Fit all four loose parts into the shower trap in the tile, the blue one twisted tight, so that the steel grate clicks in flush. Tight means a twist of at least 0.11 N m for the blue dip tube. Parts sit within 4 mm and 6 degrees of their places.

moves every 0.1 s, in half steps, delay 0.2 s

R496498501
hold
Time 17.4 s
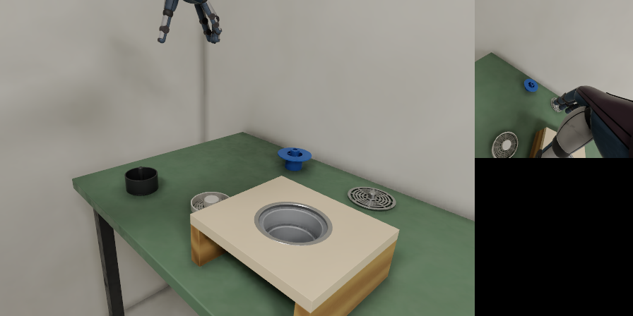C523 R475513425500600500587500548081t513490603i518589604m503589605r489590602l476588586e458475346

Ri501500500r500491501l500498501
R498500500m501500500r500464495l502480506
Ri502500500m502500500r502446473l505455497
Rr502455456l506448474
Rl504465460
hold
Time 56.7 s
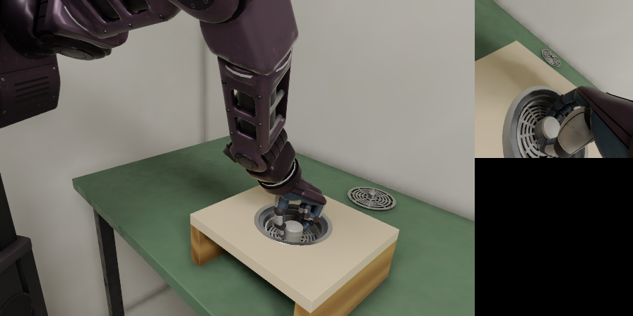C523 R525584376500600501585500553031t512514605i520558605m506559606r492535547l482535543e495487324

R512438514500504500500t500497500m499506500r500499506l500498504
R533430537500508500500l500499502
R554446562498510500500t500502500l501498503
R569476583498510500500r500500502
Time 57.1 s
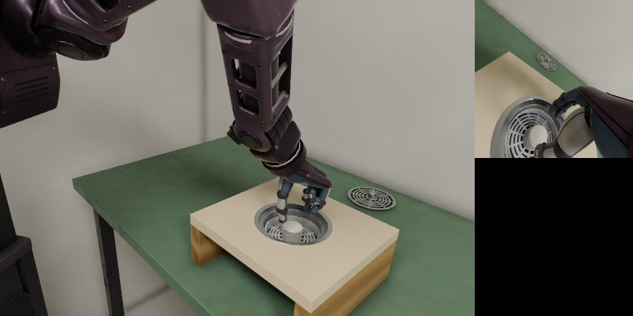C523 R527575377500600501586500552047t512508605i520568605m506569606r492534551l482534546e493480325

R574500589500512498500r500500502l501499502
R576508590502514498500l500500502
R574506587500516498500r500500502
R573504583500516498500r500500501
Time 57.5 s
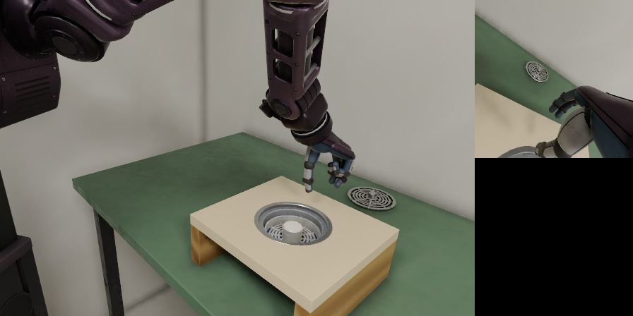C523 R542571393500600500590500545046t512510605i520568605m505569606r492534554l482533549e504476339

R577502586500516498500
R579500586500516498500
R578504588500516498500
R576512588500516498500
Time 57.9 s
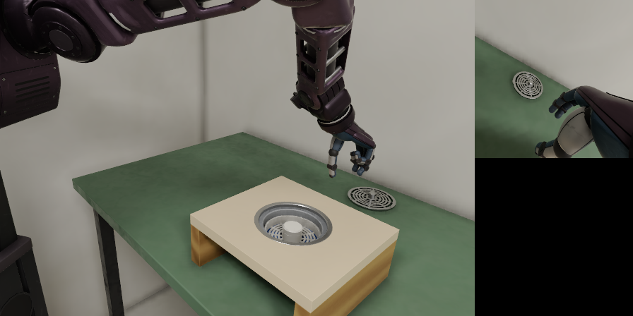C523 R557572411499600501594500534046t512510605i520568605m505569606r492534556l482533550e514484352

R573524585500514498500
R571534585501514496500
R564544576501512496500
R559554567499512496500
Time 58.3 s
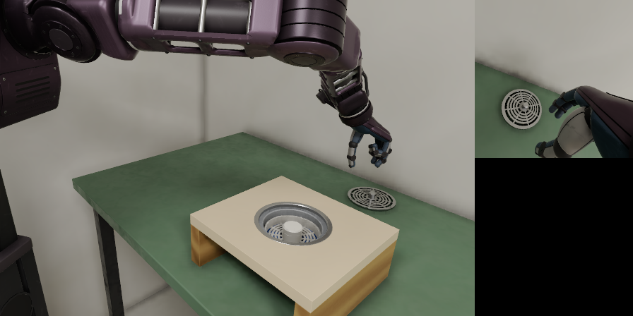C523 R573576428499600501597501524046t512510605i520568605m505569606r492534556l482533550e520503365

R544558547499508496500
R526560528499506496500
R512544512
R504522503
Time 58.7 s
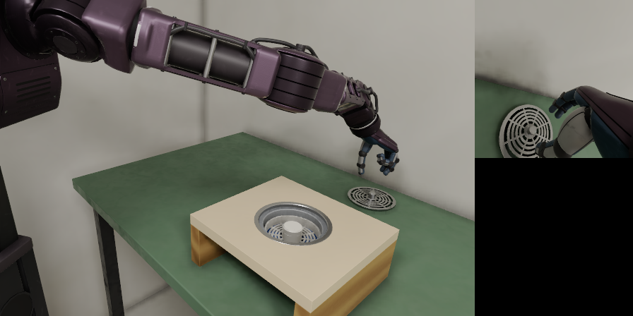C523 R583587440499600501599501517046t512510605i520568605m505569606r492534556l482533550e519523383

hold
R498498500500502498500
hold
R498496500500500500500
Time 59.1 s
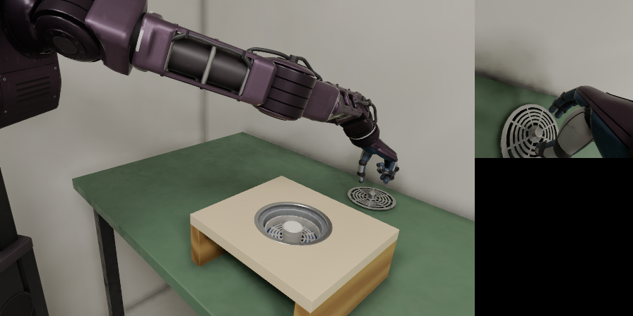C523 R584592441500600501599500516046t512510605i520568605m505569606r492534556l482533550e517528389

hold
hold
R498498500
hold
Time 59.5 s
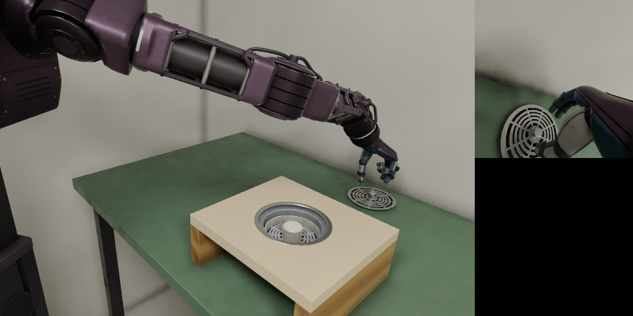C523 R584592441500600501599500516046t512510605i520568605m505569606r492534556l482533550e517528389

R498506500t500505500i500495501m500494500
R500520498
R501532496i500495500
R501532496t500504500i500495500m500495500
R498530498t500504500
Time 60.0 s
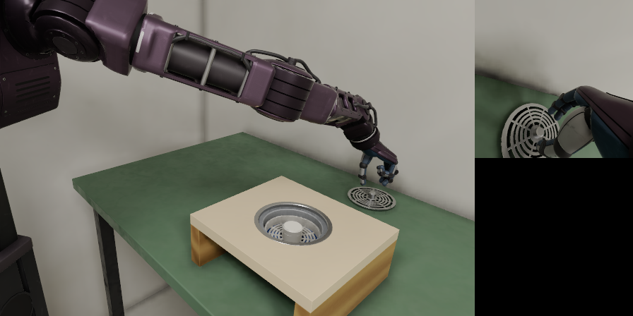C523 R585594441500600501599500516038t512514605i520564606m505564606r492534556l482533550e516529390

R496524497t500501500i500499500m500499500
R496516499t500506499i499496499m500497499r500500499
Rt500502500i500499500m500500499r499500500
Ri500499500r499500500
